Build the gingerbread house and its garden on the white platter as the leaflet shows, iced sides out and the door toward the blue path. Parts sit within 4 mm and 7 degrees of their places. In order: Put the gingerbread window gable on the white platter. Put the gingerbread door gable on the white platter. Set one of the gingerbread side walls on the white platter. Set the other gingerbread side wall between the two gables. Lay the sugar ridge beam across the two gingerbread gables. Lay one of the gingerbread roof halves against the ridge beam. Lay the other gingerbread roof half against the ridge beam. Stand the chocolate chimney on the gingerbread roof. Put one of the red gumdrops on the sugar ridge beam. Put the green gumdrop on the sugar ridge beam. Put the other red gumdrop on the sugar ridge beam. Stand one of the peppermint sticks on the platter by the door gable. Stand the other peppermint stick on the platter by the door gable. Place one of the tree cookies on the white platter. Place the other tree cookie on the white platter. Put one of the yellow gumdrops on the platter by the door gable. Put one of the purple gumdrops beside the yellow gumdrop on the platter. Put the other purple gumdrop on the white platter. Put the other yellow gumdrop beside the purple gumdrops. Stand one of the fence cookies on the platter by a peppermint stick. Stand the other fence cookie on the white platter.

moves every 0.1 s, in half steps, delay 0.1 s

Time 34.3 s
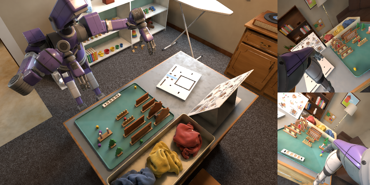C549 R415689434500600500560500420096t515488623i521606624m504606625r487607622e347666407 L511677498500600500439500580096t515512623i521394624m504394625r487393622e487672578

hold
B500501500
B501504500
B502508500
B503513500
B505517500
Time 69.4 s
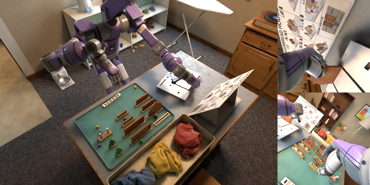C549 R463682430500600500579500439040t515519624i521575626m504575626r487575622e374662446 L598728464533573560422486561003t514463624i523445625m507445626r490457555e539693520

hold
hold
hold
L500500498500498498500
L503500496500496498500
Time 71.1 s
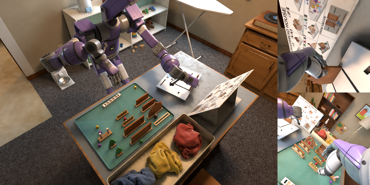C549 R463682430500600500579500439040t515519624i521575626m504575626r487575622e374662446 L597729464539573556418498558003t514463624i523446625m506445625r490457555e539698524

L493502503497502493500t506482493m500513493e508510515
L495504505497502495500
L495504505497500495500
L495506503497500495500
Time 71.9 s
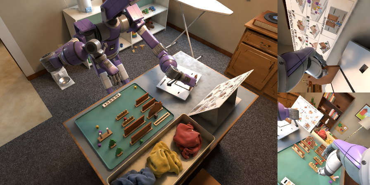C549 R463682430500600500579500439040t515519624i521575626m504575626r487575622e374662446 L595730466545573552420507559003t515463624i523445625m508446625r490457555e540703528

L500500500500500500500
hold
hold
hold
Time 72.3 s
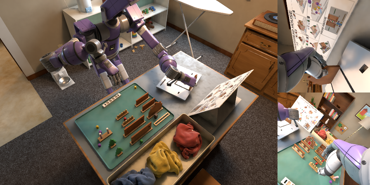C549 R463682430500600500579500439040t515519624i521575626m504575626r487575622e374662446 L595730466545572552420508559003t515463624i523445625m508446625r490457555e540703529

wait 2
Lt504485495i499504499m497510494
Lt501494498i500501499m499504498
Lt500501500i500499500m501500500
Lt500501500i500499500m501499500
Lt501502500i500498500m501498500
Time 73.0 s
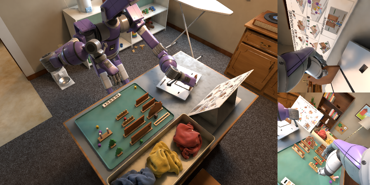C549 R463682430500600500579500439040t515519624i521575626m504575626r487575622e374662446 L595730466545572552420508559006t515465624i524444625m508445625r490457555e540703529

Lt501502500i500498500m500498500
Lt501505500i500495500m500494500r500501501
Lt500509500i500489501m499488500r500501505
Lr500502507
Lm498494500r500502508
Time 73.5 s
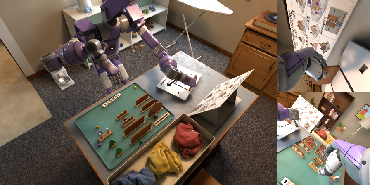C549 R463682430500600500579500439040t515519624i521575626m504575626r487575622e374662446 L595730466545572552420508559017t516470625i523439625m508438625r490458557e540703529

Lr500501505
Lr500501503
Li500499500r500500502
L497494495
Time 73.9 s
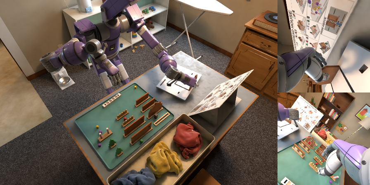C549 R463682430500600500579500439040t515519624i521575626m504575626r487575622e374662446 L595730466545572552420508559028t515475624i523432626m506432625r490460565e540703529

L492486489i500499500m500499500r500500501
L481472479
L473460469t500501500i500499500
L462454461495502503500m500499500
